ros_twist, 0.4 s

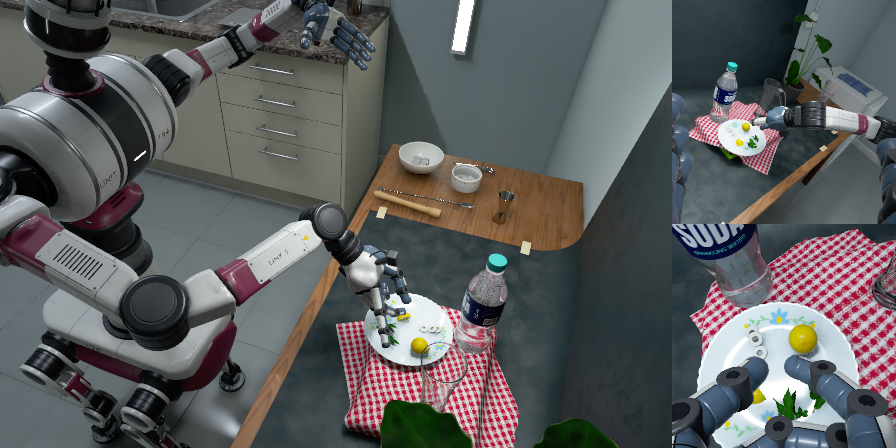R 756 2 147, 71 0 -71, -8 -99 -9, 10, tips 0 -20 145, 23 104 128, 0 8 147, -23 -22 97. L 483 358 484, 60 -78 -19, -71 -63 31, 126, tips 0 76 145, 23 -74 147, 0 -74 147, -23 -74 147. Camera 842 -612 900, -26 70 -67, 94 35 1

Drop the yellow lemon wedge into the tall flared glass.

right_twist: {linear: {x: 0.000, y: 0.000, z: 0.000}, angular: {x: 0.00, y: 0.00, z: 0.00}}
right_gripper: {position: 0.022}
right_thumb: {thumb_x: 0.000, thumb_y: -0.014, thumb_z: 0.000}
right_index: {index_x: 0.000, index_y: 0.000, index_z: 0.000}
right_middle: {middle_x: 0.000, middle_y: 0.000, middle_z: 0.000}
right_ring: {ring_x: 0.000, ring_y: 0.000, ring_z: 0.000}
left_twist: {linear: {x: 0.000, y: 0.000, z: 0.000}, angular: {x: 0.00, y: 0.00, z: 0.00}}
left_gripper: {position: 0.126}
left_thumb: {thumb_x: 0.000, thumb_y: 0.000, thumb_z: 0.000}
left_index: {index_x: 0.000, index_y: 0.000, index_z: 0.000}
left_middle: {middle_x: 0.000, middle_y: 0.000, middle_z: 0.000}
left_ring: {ring_x: 0.000, ring_y: 0.000, ring_z: 0.000}
